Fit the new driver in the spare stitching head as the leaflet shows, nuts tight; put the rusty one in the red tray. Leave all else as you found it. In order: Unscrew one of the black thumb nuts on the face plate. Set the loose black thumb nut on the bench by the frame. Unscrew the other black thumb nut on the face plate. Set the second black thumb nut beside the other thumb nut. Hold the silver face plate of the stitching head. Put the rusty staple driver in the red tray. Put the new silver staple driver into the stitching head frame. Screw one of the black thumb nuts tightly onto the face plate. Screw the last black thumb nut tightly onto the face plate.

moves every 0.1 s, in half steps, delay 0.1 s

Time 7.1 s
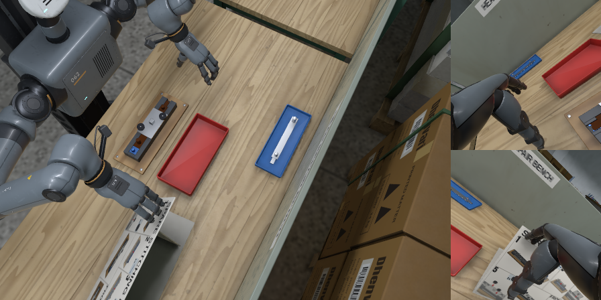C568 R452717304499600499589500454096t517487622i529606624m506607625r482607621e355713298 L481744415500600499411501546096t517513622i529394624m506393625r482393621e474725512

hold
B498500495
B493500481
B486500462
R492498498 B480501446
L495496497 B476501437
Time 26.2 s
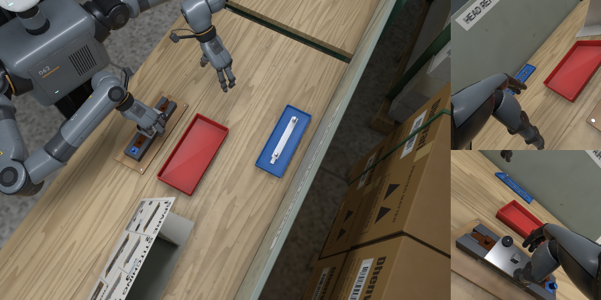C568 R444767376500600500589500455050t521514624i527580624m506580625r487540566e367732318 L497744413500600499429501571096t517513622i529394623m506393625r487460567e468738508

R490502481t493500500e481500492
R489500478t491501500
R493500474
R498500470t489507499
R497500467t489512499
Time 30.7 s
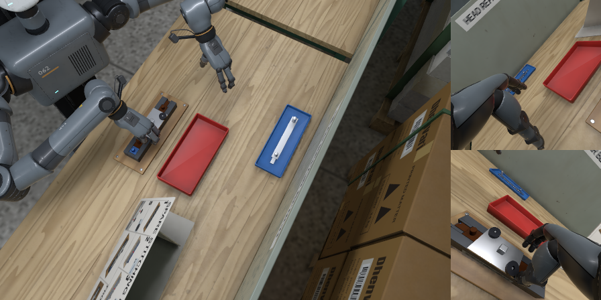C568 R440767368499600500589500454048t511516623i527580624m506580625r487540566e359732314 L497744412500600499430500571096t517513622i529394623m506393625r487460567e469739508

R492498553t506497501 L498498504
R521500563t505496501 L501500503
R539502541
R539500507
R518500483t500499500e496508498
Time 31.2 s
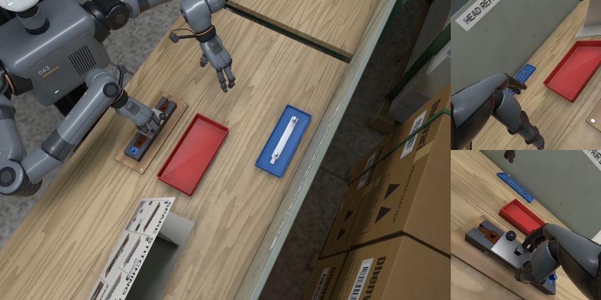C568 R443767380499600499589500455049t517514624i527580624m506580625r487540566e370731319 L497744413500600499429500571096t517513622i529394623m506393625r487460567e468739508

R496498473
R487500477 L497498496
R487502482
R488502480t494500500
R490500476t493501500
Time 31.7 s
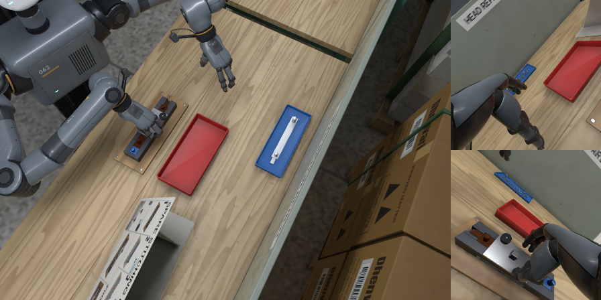C568 R443767376500600500589500455052t522511624i527580624m506580625r487540566e365732317 L497744413500600499429501571096t517513622i529394623m506393625r487460567e468739508

R495500475t491504499
R501502473t491508499
R498502470t493512499 L501502498
R492500473t497514500
R477500497t501510500
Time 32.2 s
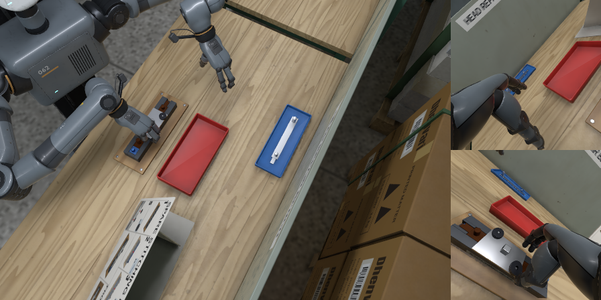C568 R441767369500600500589500454051t512513623i527580624m506580625r487540566e359732315 L497744412500600499430500571096t517513622i529394623m506393625r487460567e468739508

R472498523t504500500
R495498552t504496500 L500498504
R524498562 L501500503
R540500539
R540500505e528506515
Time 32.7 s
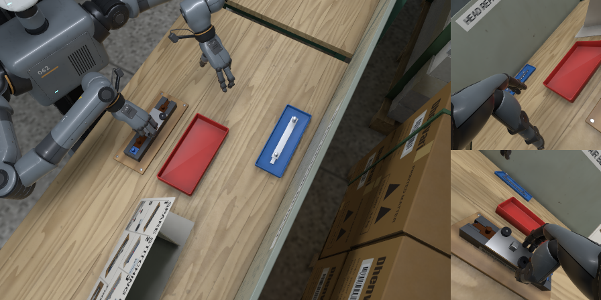C568 R440767378500600500589500455049t516514623i527580624m506580625r487540566e366731317 L497744413500600499429500571096t517513622i529394623m506393625r487460567e468739508

R517500482
R494498472 L497498496
R487498477
R487500482t497500500
R490502481t495502500
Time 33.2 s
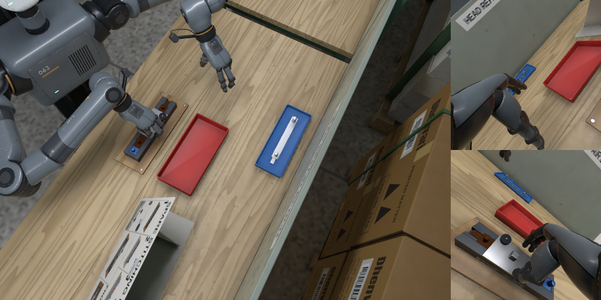C568 R443767376500600500589500455053t521511623i527580624m506580625r487540566e366732317 L497744413500600499429501571096t517513622i529394623m506393625r487460567e468739508

R493502478t494505500
R499502477t494508500
R503500477t496512500
R500500475t499513500
R491500479t502513500
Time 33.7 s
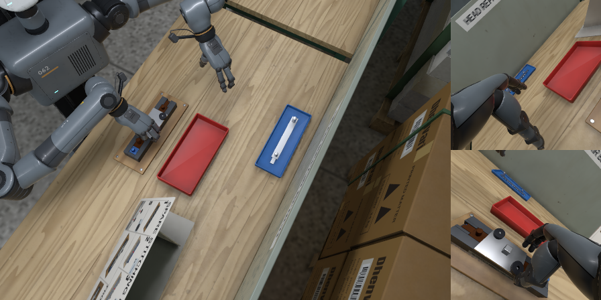C568 R441767371499600499589500455055t512509623i527580624m506580625r487540566e361732315 L497744412500600499430501571096t517513622i529394623m506393625r487460567e468739508

R478500499t503508500
R472500523t503499500 L499498502
R494500549t503495500
R525500561
R540500539e557502525
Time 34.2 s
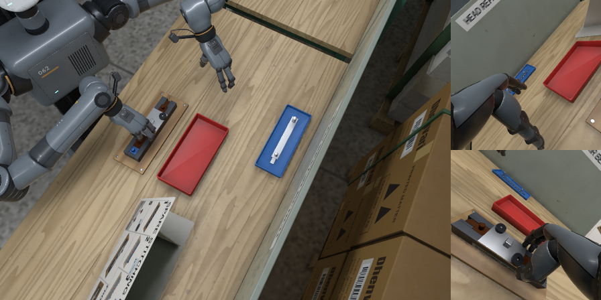C568 R438767374500600500589500455047t516517623i527580624m506580625r487540566e362731316 L497744413500600499429501571096t517513622i529394623m506393625r487460567e468739508

R539498507e528508515
R516498483e496506498 L497498496
R492498473
R485500476
R489500483t497500500
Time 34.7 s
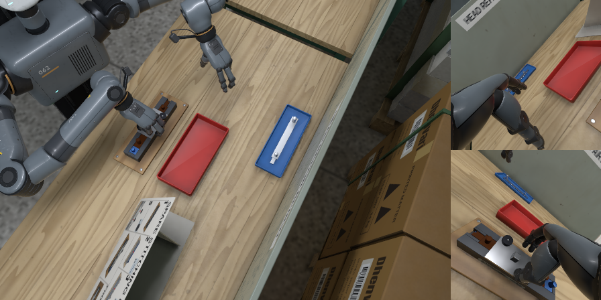C568 R444767377500600500589500455050t520514623i527580624m506580625r487540566e368732318 L497744413500600499429501571096t517513622i529394623m506393625r487460567e468739508

R491502482t494500500
R493502478t493504500
R499500477t494507500
R503500477t495511500 L501502498
R500500475t498513500
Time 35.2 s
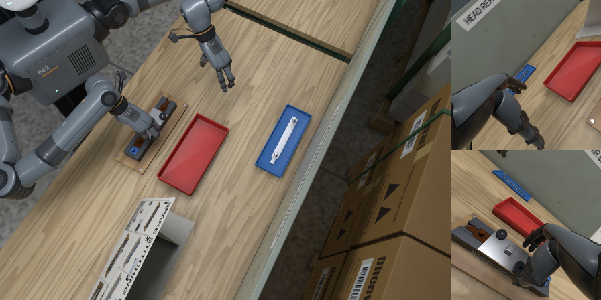C568 R441767373499600500589500455059t515505623i527580624m506580625r487540566e363732316 L497744413500600499429501571096t517513622i529394623m506393625r487460567e468739508

R493500478t502512500 L502502501
R478500499t503507500
R469500520t504499500
R476498533t503496500 L499498502
R488498535t502495500
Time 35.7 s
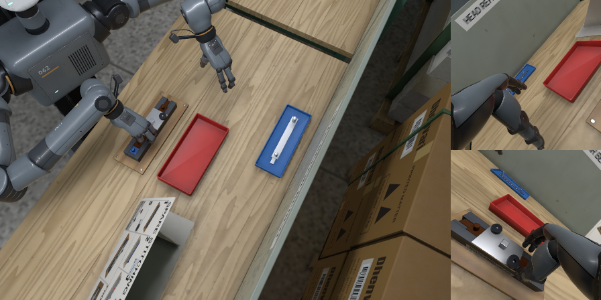C568 R437767372500600500589500455046t516517623i527580624m506580625r487540566e360731315 L497744413500600499429501571096t517513622i529394623m506393625r487460567e468739508

R497500528
R499500520
R497498510 L499500497
hold
hold
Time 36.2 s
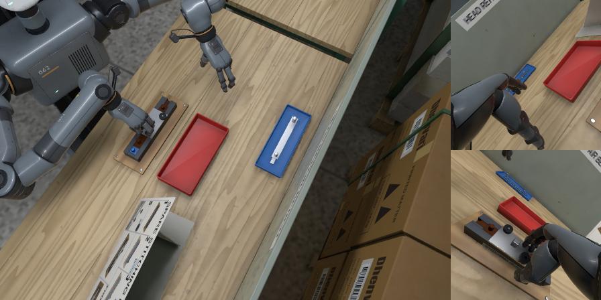C568 R436767377500600499589500455050t517514623i527580624m506580625r487540566e364731316 L497744413500600499429501571096t517513622i529394623m506393625r487460567e468739508

R500500500
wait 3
R501500498t500505500i499495500m500495500
R503502499i499490500
R503502499t500505500i500495500m500495500
Rt500504500i500495500m500495500
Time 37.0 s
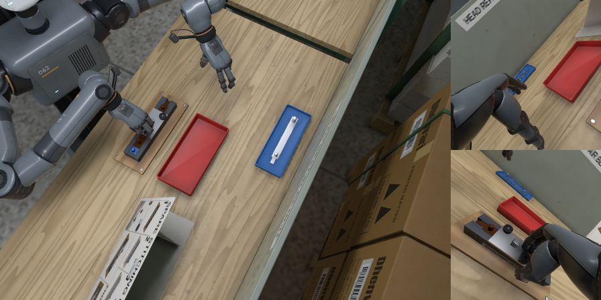C568 R436767377499600499589500455039t517518623i526573625m506575625r487540566e364731316 L497744413500600499429500571096t517513622i529394623m506393625r487460567e468739508

Rt500504500m500495500
hold
Rt500501500m500499500
Rt500508498i500495499m500496498r500500498
Rt500504500i500496500m500495500r500500501
Rt500508500i499491500m500490500r500500501
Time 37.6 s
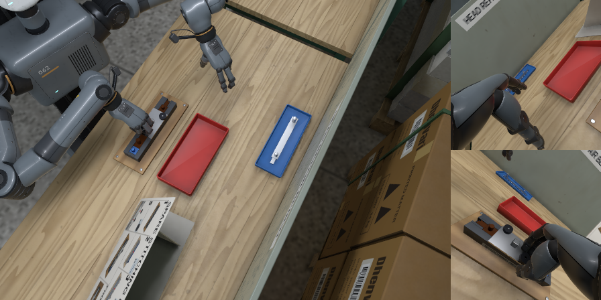C568 R436767377500600499589500455026t517525623i525568624m506568624r487540565e364731316 L497744413500600499429500571096t517513622i529394623m506393625r487460567e468739508

Rt500508501i499491501m500490501
Rt500509500i500496500m500495500
Rt500502499m500499499
Rt501510497i500495498m500495497r500500498
Rt502517494i499491497m500491496r500500497
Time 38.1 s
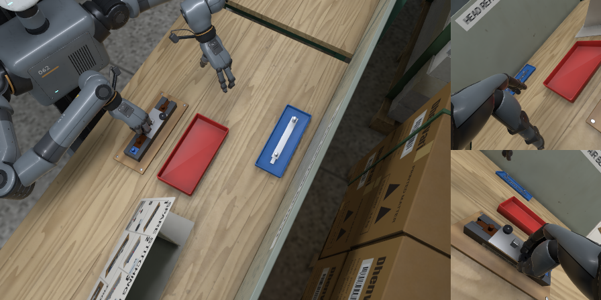C568 R436767377499600499589500455017t517529624i525563625m506562625r487540566e364731316 L497744413500600499429501571096t517513622i529394623m506393625r487460567e468739508

Rt502519493i499490496m500490495r500500497
Rt502520493i499488496m500489495r500500497
R500498500500498500500r500500497
R500498500500484500500t501513497i499492498m500492498r500500497
R500498500500470500500r500500497
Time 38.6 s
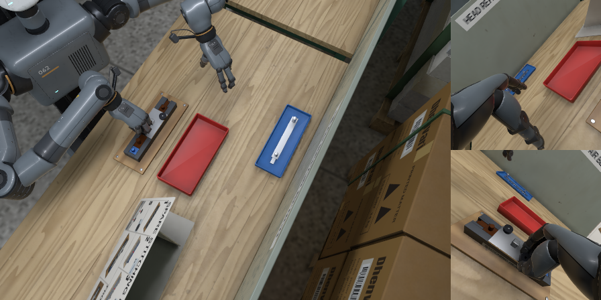C568 R436767377499600499591500459015t517530623i525561625m506561624r487540561e362731316 L497744413500600499429500571096t517513622i529394623m506393625r487460567e468739508

R498498499500466500500m500492497r500500497
R498496499500470500500t502515496e470510489
R500492500500478500500r500501498
R501488498t502516495
R500476496r500501499
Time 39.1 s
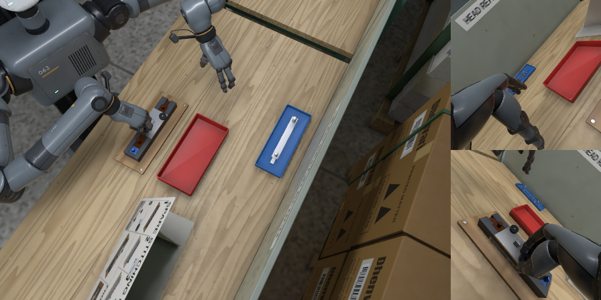C568 R437765377500600499598500481015t517529623i525561625m506561625r487541558e357732314 L497744413500600499429500571096t517513622i529394623m506393625r487460567e468739508

R495468488r500501499
R483476459500508500500r500501499
R469488429500514500500
R463496412500518500500
R462500405500518500500
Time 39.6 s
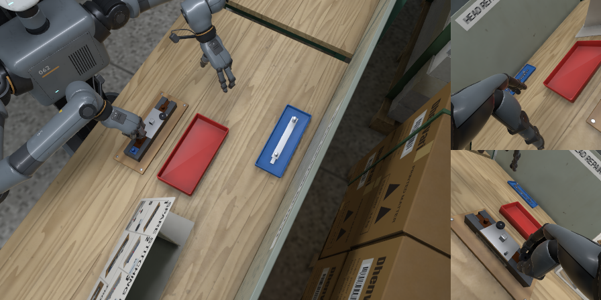C568 R431760363500600499596500472015t517529623i525561625m506561625r486542556e343729311 L497744413500600499429501571096t517513622i529394623m506393625r487460567e468739508

R465504409502518501500
R466504410500518500500
R465508412500518500500t501518494i499490497m500491496
R467516421499518502500t501519494m500490496
R479540450499512502500t502520493i499489496m500490495
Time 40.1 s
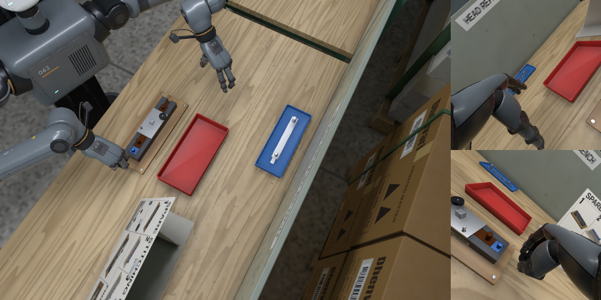C568 R421762340499600500590501456015t517530623i525561625m506561625r486542556e320726312 L497744413500600499429501571096t517513622i529394623m506393625r487460567e468739508

R493564478
R500572496 L502500501
R500562500
R497544501e495526502
R498526499e495520502
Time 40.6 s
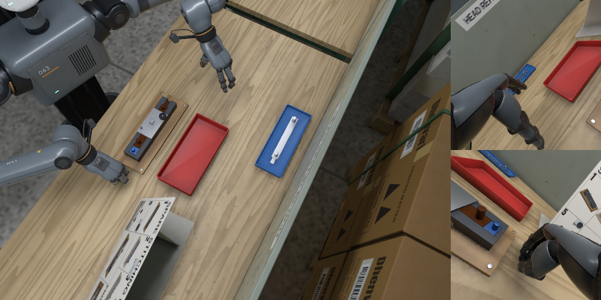C568 R420778337499600500589501455015t517530623i525561625m506561624r486542556e317731313 L497744413500600499429500571096t517513622i529394623m506393625r487460567e468739508

R498512499e497506501
hold
hold
hold
R500500500t501510497i500495498m500495498 L498500499
R500498500t500499500i500499500m500499500
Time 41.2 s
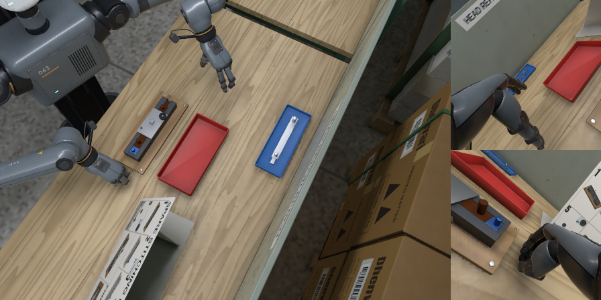C568 R420780337499600499589500455015t517530623i525561625m506561624r486542556e316732313 L497744413500600499429500571096t517513622i529394623m506393625r487460567e468739508

R501498498i500501500m500501500
R501494498t500499500i500502500m500502500
R500476500t500499500i500502500m500502500
R499454502t500498500i500503500m500503500
R500430500t500492500i501510500m500511500r500499504
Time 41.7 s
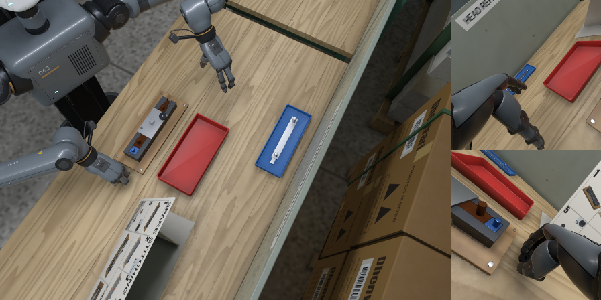C568 R420776337499600500589501455021t517527623i525564625m506563625r486542556e316730313 L497744412500600499429500571096t517513622i529394623m506393625r487460567e468739508

R503418506t500487500i501515500m500515500r500498506
R522434535i501513500m500513500r500498507
R544460566r500499506
R557482585 L502500501
R560494591r500500502
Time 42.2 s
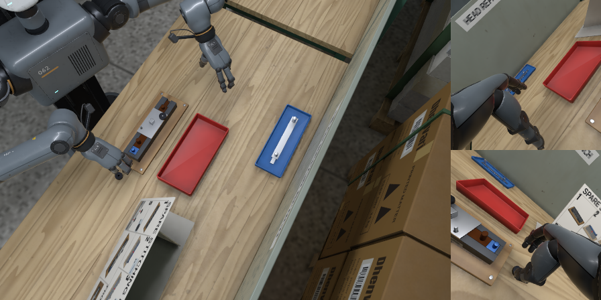C568 R426760346499600500589501455049t516514623i527580625m506580625r487540565e334728310 L497744412500600499429501571096t517513622i529394623m506393625r487460567e468739508

R558498592r500500501
R556498591
R558500592 L500500500
R558502592
R551512584e593506542
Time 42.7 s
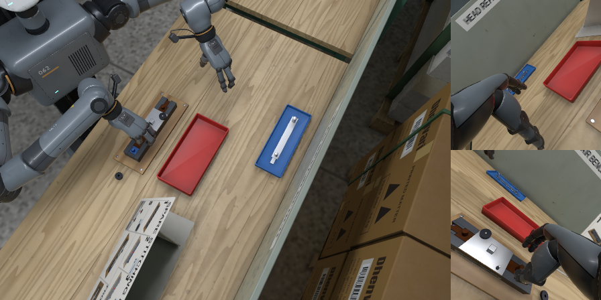C568 R442760371499600499589501455050t516513623i527580625m506580625r487540566e366727317 L497744413500600499429500571096t517513622i529394623m506393625r487460567e468739508

R540522569
R521532541
R503534515
R483522498
R471506496
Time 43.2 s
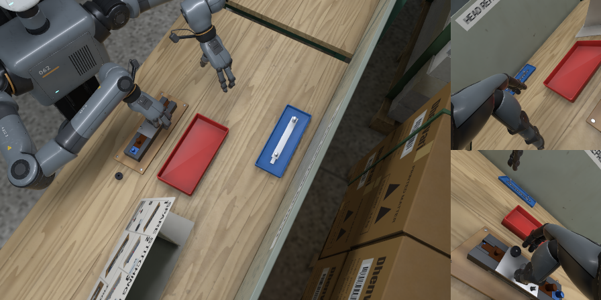C568 R449767383499600499589501455050t516513623i527580625m506580625r487540566e375730322 L497744413500600499429500571096t517513622i529394623m506393625r487460567e468739508

R482498509
R500498521
R511500526
R514500530
R512500533
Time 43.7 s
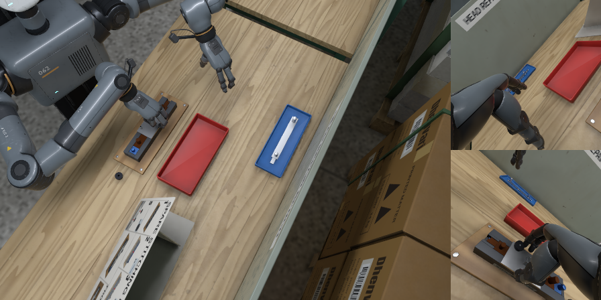C568 R447767386499600499589500454052t516513623i527583625m506580625r487540566e378730324 L497744412500600499429500571096t517513622i529394623m506393625r487460567e468739508

R510500537i500495500
R506500535i499494500e526506523
R504500536i499494499
R504500536i500499500m500493499
R506498531i500501500m500490498
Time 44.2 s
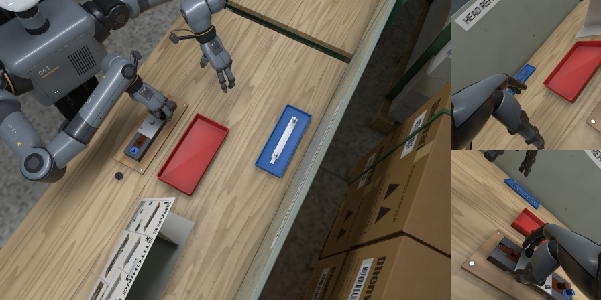C568 R450767394499600499589500454053t516513623i526578624m506588626r487540566e385730330 L497744412500600499429500571096t517513622i529394623m506393625r487460567e468739508

R518498505m500489498
R525500470i500501500
R502502436m500501500
R472500417m500503501e431510446
R457498441
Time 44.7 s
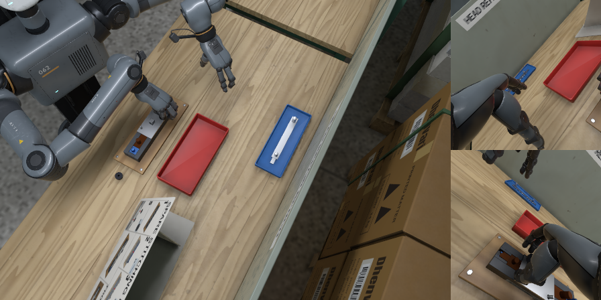C568 R452767388499600499589501455049t516513623i527580625m506578624r487540566e379730324 L497744413500600499429500571096t517513622i529394623m506393625r487460567e468739508

R460498477
R482498509
R501500523
R511500526
R514500530
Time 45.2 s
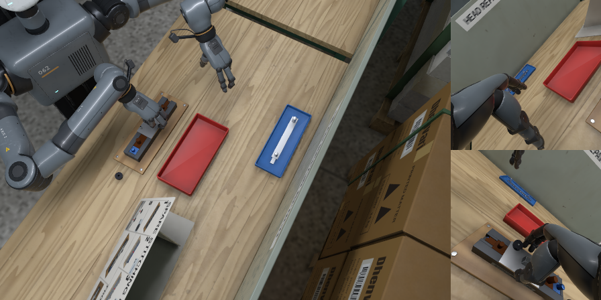C568 R447767385499600499589500454051t516513623i527581625m506580624r487540566e377730323 L497744413500600499429500571096t517513622i529394623m506393625r487460567e468739508

R512500533
R508500536i500496500
R505500537i499494500
R503500538
R503498538i500498500m500493499
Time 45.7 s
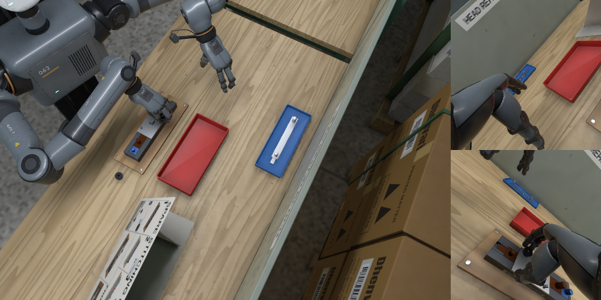C568 R450767392499600499589500454054t516513623i527579625m506588625r487540566e384729329 L497744412500600499429500571096t517513622i529394623m506393625r487460567e468739508

R507498533i500501500m500489499
R520498506m500489499e508506506
R525500470m500495499e490508490
R499502434m500501500e455510460
R467502417m500503500
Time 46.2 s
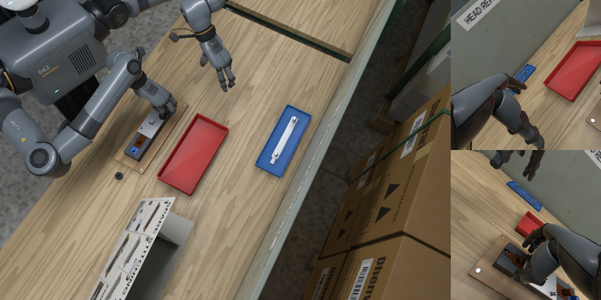C568 R454767395499600499589501455049t516513623i527580625m506577624r487540566e386730330 L497744413500600499429501571096t517513622i529394623m506393625r487460567e468739508

R456500443
R462500478
R484500509
R503502524
R513500527
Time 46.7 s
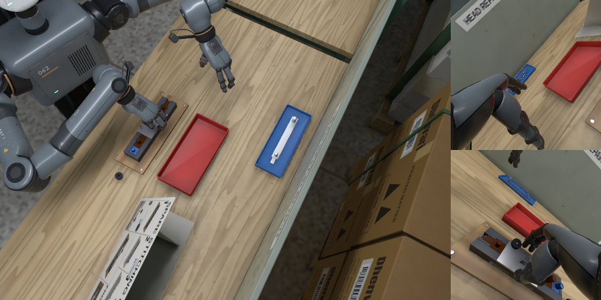C568 R446767384499600500589500455050t516513623i527580625m506580624r487540566e376730322 L497744413500600499429501571096t517513622i529394623m506393625r487460567e468739508

R515498528
R512500533
R511500535i500495500
R506498535i499494500
R504498536i499495500
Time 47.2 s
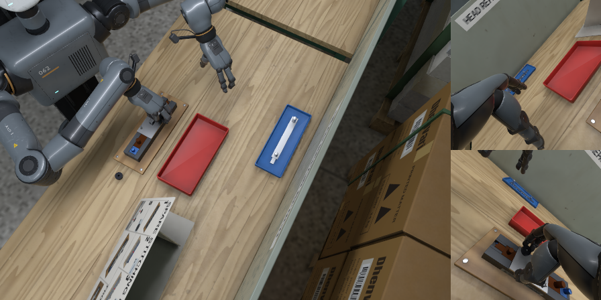C568 R450767391499600499589501454053t516513623i527581625m506584625r487540566e383729327 L497744413500600499429500571096t517513622i529394623m506393625r487460567e468739508

R505500537i500499500m500493500
R508500532i500501500m500490499
R518500505m500490499e509504509
R525500470e490506490
R501500435m500501500e458508464
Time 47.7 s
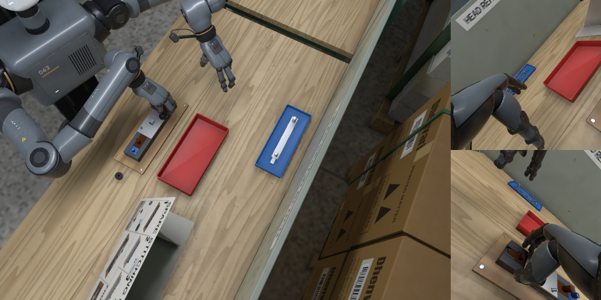C568 R453767396499600499589501455049t516513623i527580625m506578624r487540566e386730330 L497744413500600499429501571096t517513622i529394623m506393625r487460567e468739508

R471500419e431510446
R470500446e448504461
R485500481
hold
hold
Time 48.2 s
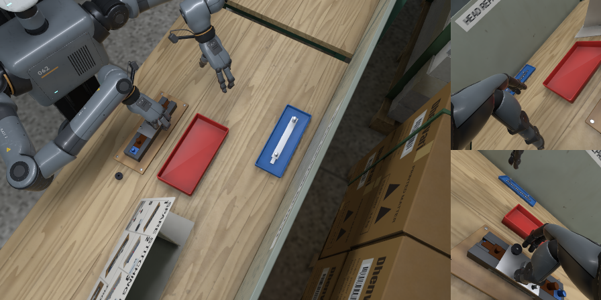C568 R449767383499600500589500455050t516513623i527580625m506579624r487540566e376731322 L497744413500600499429501571096t517513622i529394623m506393625r487460567e468739508

hold
hold
hold
R501500498
hold
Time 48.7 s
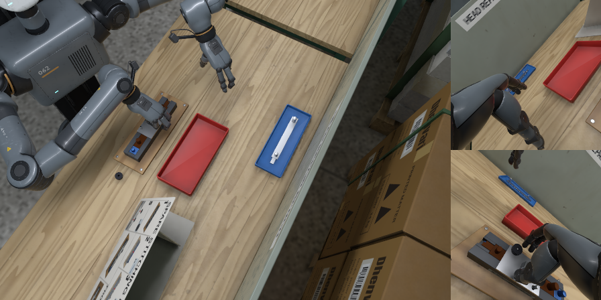C568 R449767383499600500589501455050t516513623i527580625m506579624r487540566e376731323 L497744413500600499429501571096t517513622i529394623m506393625r487460567e468739508

hold
hold
R483498498
R471498498
R482498509
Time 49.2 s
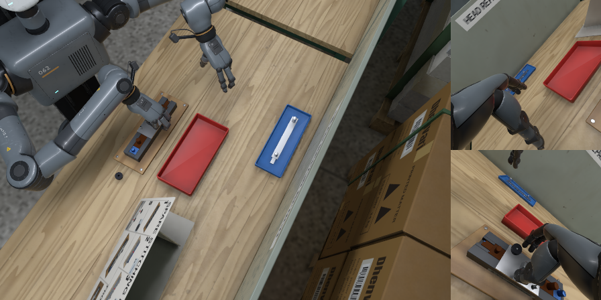C568 R448767383499600499589501455050t516513623i527580625m506579624r487540566e375730322 L497744413500600499429500571096t517513622i529394623m506393625r487460567e468739508

R498500521
R510500528
R514500530
R513500536
R510500537
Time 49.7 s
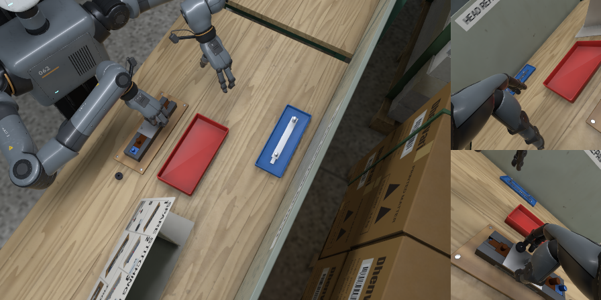C568 R448767388499600499589501454052t516513623i527585625m506579624r487540566e380730325 L497744412500600499429500571096t517513622i529394623m506393625r487460567e468739508

R508500536i499493499
R504500539i499494499m500497500
R505502537i500498500m500493500e525504522
R507502529i500501500m500490499e518508517
R517500502m500489499
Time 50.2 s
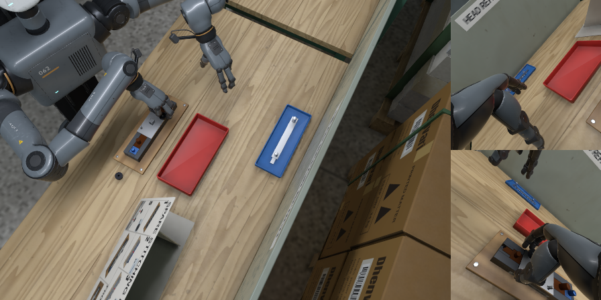C568 R451767396499600499589501455052t516513623i526578624m506585625r487540566e386730331 L497744413500600499429500571096t517513622i529394623m506393625r487460567e468739508

R523500469i500501500m500495499
R500502436m500501500
R469500422
R455498444e438506454
R459498478m500501500e465508477
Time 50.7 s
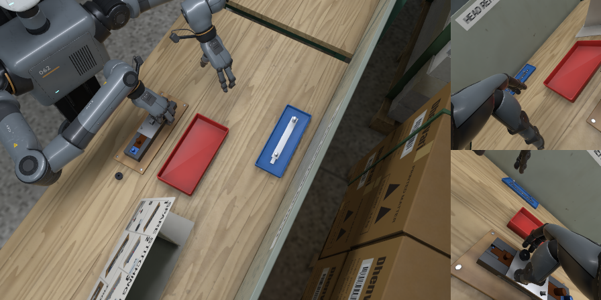C568 R449767384499600500589501455050t516513623i527580624m506579624r487540566e375730322 L497744413500600499429500571096t517513622i529394623m506393625r487460567e468739508

R481498506
R502500522
R513500527
R514498530
R514500534
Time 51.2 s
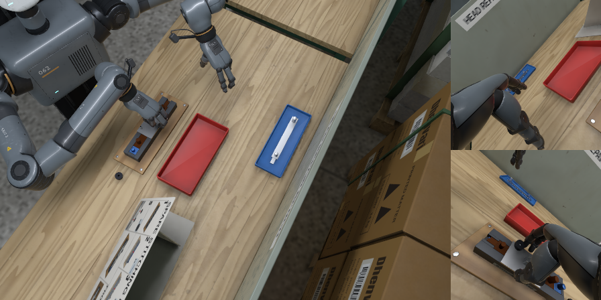C568 R447767386499600499589500454052t516513623i527583624m506580624r487540566e378730324 L497744412500600499429500571096t517513622i529394623m506393625r487460567e468739508

R510500537
R505498537i499493500
R504498536
R505498537
R510500532i500501500m500489499
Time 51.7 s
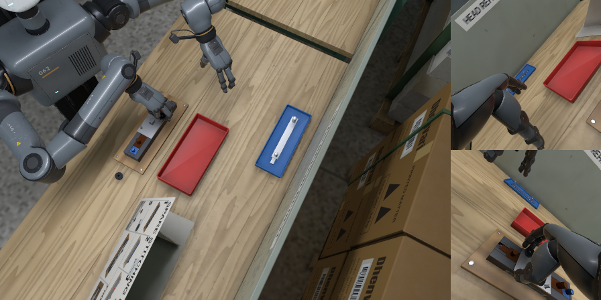C568 R450767393499600499589500454054t516513623i526579624m506588625r487540566e384729328 L497744412500600499429500571096t517513622i529394623m506393625r487460567e468739508

R518500505m500488499
R523500469e488510489
R500500432m500501500
R471502414
R459500440
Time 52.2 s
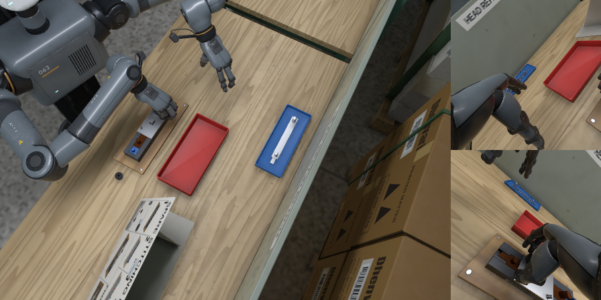C568 R452767387499600499589501455049t516513623i527580624m506578624r487540566e378730324 L497744413500600499429500571096t517513622i529394623m506393625r487460567e468739508

R464500479m500502500
R483500511
R502500526
R512502529
R515500528
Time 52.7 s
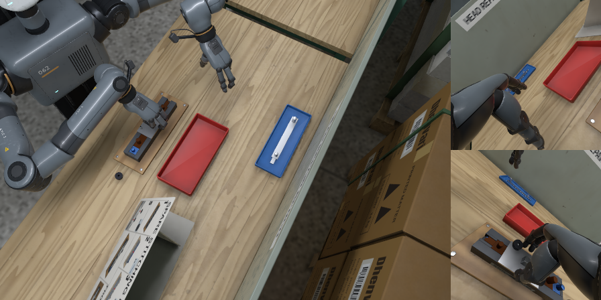C568 R447767385499600499589500455051t516513623i527580624m506580624r487540566e377730323 L497744413500600499429500571096t517513622i529394623m506393625r487460567e468739508

R510498532
R508498536
R505498534i500495500e524508519
R502498535m500498500e524506519
R502500535m500494500
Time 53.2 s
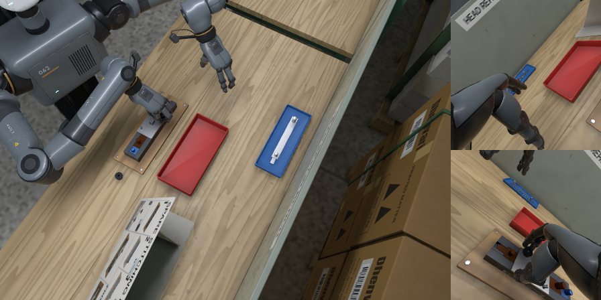C568 R450767392499600499589500454054t516513623i527580624m506587625r487540566e384730328 L497744412500600499429500571096t517513622i529394623m506393625r487460567e468739508

R506500531i500501500m500490499
R518500505i500501500m500488499
R522500471m500491499
R496500435m500499500
R464502418m500503500e428512444
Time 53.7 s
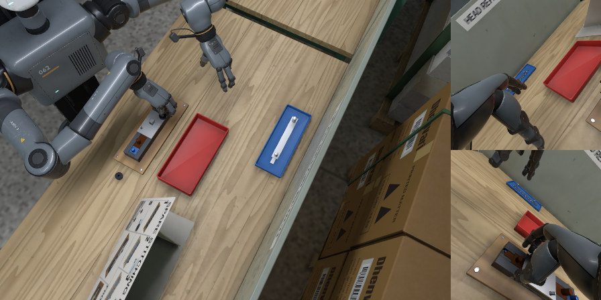C568 R453767392499600499589501455049t516513623i527580625m506576624r487540566e382729327 L497744413500600499429501571096t517513622i529394623m506393625r487460567e468739508

R454500442
R463498480
R485498510
R505500525
R515502528
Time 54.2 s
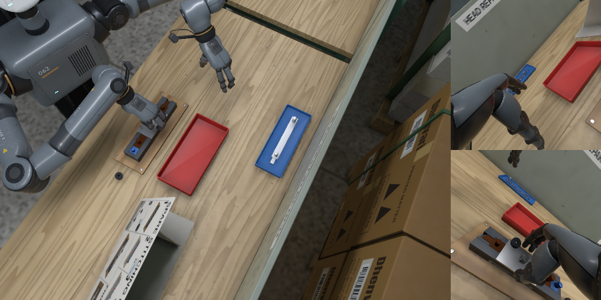C568 R445767384499600500589500455050t516513623i527580625m506580624r487540566e375730322 L497744413500600499429501571096t517513622i529394623m506393625r487460567e468739508

R515500528
R514500534
R512498538i500495500
R507498538i499494500
R503498538i499494500m500498500
